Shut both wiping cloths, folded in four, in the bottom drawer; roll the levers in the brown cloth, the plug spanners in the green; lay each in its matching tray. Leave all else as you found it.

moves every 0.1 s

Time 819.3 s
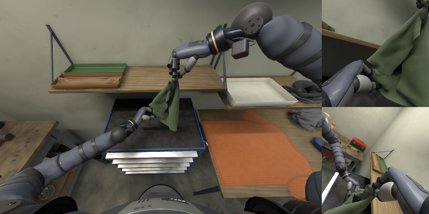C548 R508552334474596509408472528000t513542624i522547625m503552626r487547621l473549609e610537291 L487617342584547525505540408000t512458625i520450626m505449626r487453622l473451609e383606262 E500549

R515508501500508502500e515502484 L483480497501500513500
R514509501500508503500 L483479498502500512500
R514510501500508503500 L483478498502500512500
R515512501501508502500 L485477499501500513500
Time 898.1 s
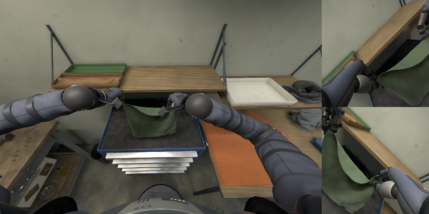C548 R509599334495598517476482595000t519564616i524573626m504543623r487547621l472549609e590591295 L447595339504598517478517404000t512457625i520450626m505448626r487453622l473451609e365557275 E500549

R499506500500499500500 L500502500500496500500
R499508500501499500500 L499502500501495500500
R499509500 L499503501501494500500
R498509499501499500500 L499504502501494500500
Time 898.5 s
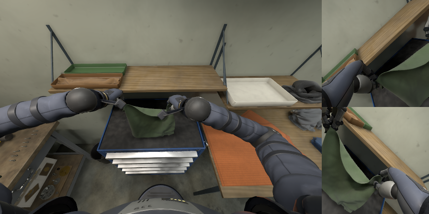C548 R508602335495598518475482595000t519564616i524573626m504543623r487547621l472549609e590592294 L447596339503598518484518403000t512457625i520450626m505448626r487453622l473451609e365558276 E500549

R498509500 L499503501502494500500
R498510501501499501500 L499503501502494500500
R499510501 L499503501501493500500
R499510501501499500500 L499504501501493500500
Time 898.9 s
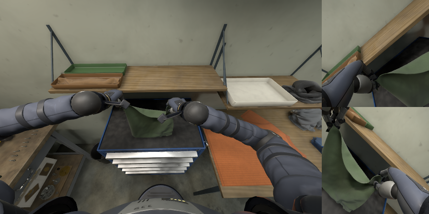C548 R507606335494598519473480594000t519564616i524573626m504543623r487547621l472549609e591594292 L446597340501598521495521402000t512457625i520450626m505448626r487453622l473451609e367559278 E500549

R499509501 L499504501501494500500
R498508500501500500500 L499503501501495500500e503499505
R498506500 L499502501501496500500
R498505500501499500500 L499501501501497500500
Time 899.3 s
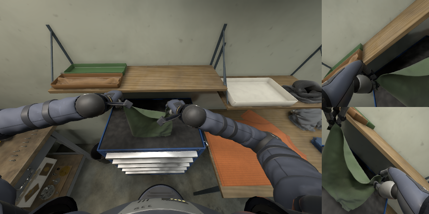C548 R507609335495598520473479594000t519564616i524573626m504543623r487547621l472549609e591596290 L446598340500598522501522402000t512457625i520450626m505448626r487453622l473451609e368560280 E500549

L500501500
hold
hold
hold
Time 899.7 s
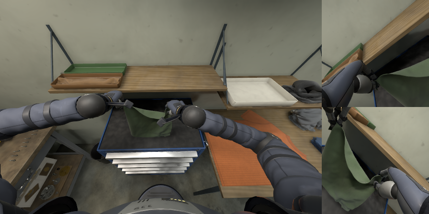C548 R506610335494598521472479594000t519564616i524573626m504543623r487547621l472549609e591596290 L446599340500597522502522403000t512457625i520450626m505448626r487453622l473451609e368560281 E500549

hold
hold
hold
hold
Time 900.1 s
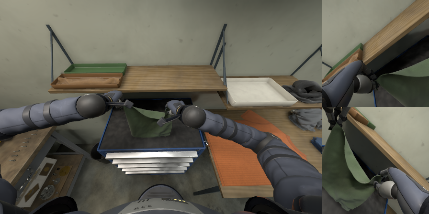C548 R507610335494598521472478594000t519564616i524573626m504543623r487547621l472549609e592596290 L446599340500598522502522403000t512457625i520450626m505448626r487453622l473451609e368560281 E500549

hold
hold
hold
hold
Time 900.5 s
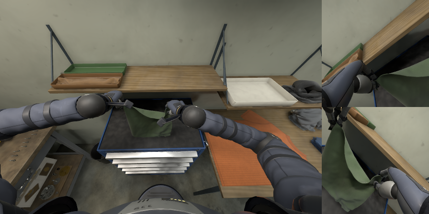C548 R507610335494598521472478594000t519564616i524573626m504543623r487547621l472549609e592596290 L446599340500598522502522403000t512457625i520450626m505448626r487453622l473451609e368560281 E500549

R502504501501501501500 L501505502502500500500
R503508503502501501500 L501510503503500500500
R503512505503501501500 L502515505505501500500
R502515508504501502500e506503491 L503517508506501500500
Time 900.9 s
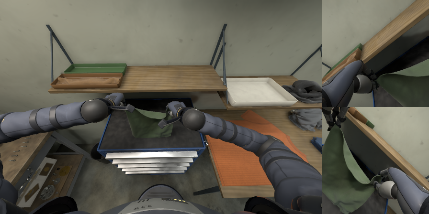C548 R507614337493597524474475593000t519564616i524573626m504543623r487547621l472549609e593598288 L446603342500596528501528404000t512457625i520450626m505448626r487453622l473451609e369562280 E500549

R502518510505501502500 L502521511506501500500
R503520511505502501500 L502523513506500500500
R503520512504502501500 L501524514506500500500
R502519513503501501500 L500521516505500500500
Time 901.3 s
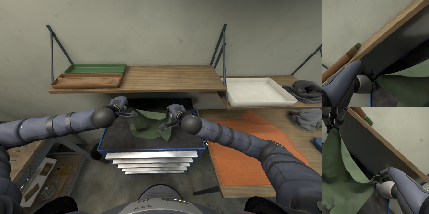C548 R509622343492595530477469592000t519564616i524573626m504543623r487547621l472549609e595600283 L447613348500593536501536407000t512457625i520450626m505448626r487453622l473451609e370569281 E500549

R501518514503502501500 L500520517505500500500
R500518514504502501500 L500520518504500500500
R500517514504502501500 L500521519503500500500e507508506
R501517515 L500520519
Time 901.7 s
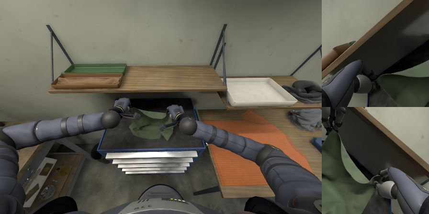C548 R509629348492593535479464591000t519564616i524573626m504543623r487547621l472549609e594603281 L447621356500592540501540408000t512457625i520450626m505448626r487453622l473451609e373573282 E500549

R501516516501501501500 L500519520
R500516516 L500518520499500500500
R499515516500501500500e494501505 L501517520
R499514517 L501518520499500500500
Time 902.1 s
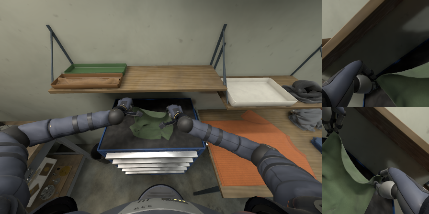C548 R509637356492593535481464591000t519564616i524573626m504543623r487547621l472549609e591604282 L447630365500592539501539408000t512457625i520450626m505448626r487453622l473451609e377576286 E500549

R500513518 L500518521499500500500
R500513518499501500500 L500517522499500500500
R500514518 L500517521499500500500e512505510
R501516518499500500500 L500518520498500500500e512504510
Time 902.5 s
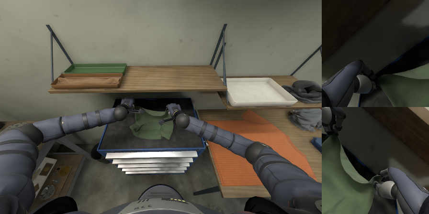C548 R509643364492594534481465592000t519564616i524573626m504543623r487547621l472549609e588605284 L447638375499593537500537407000t511457625i520450626m505448626r487453622l473451609e382579290 E500549

R500516517498500500500 L500518520498500500500e513505510
R500515517498500499500 L500518521497500500500e514504511
R499515517498500499500 L499518522497500500500e515503512
R499515517497500500500 L499517521497500500500
